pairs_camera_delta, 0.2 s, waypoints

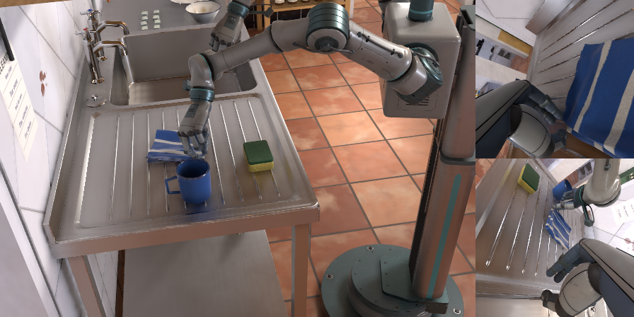R -39 -302 1599, -23 67 71, -35 62 -70, 20, tips 15 30 122, 24 65 123, 6 65 123, -9 31 78, -18 32 70. L -98 -16 1383, 31 84 44, 61 -53 59, 16, tips 16 -33 121, 24 -63 123, 7 -64 122, -9 -31 78, -18 -32 70. Camera 1720, -5 -81 -59

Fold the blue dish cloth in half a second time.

R: position x=+0 y=+0 z=+0 thumb thumb_x=+0 thumb_y=+0 thumb_z=+0 index index_x=+0 index_y=+0 index_z=+0 ring ring_x=+0 ring_y=+0 ring_z=+0 little little_x=+1 little_y=+0 little_z=+0 | L: position x=+1 y=+5 z=+5 rotation rx=+0.1 ry=-0.1 rz=-0.6 grip=+3 thumb thumb_x=-1 thumb_y=+2 thumb_z=+1 index index_x=+0 index_y=-3 index_z=+0 middle middle_x=+0 middle_y=+0 middle_z=+1 ring ring_x=+0 ring_y=+0 ring_z=-1 little little_x=+0 little_y=-1 little_z=+1
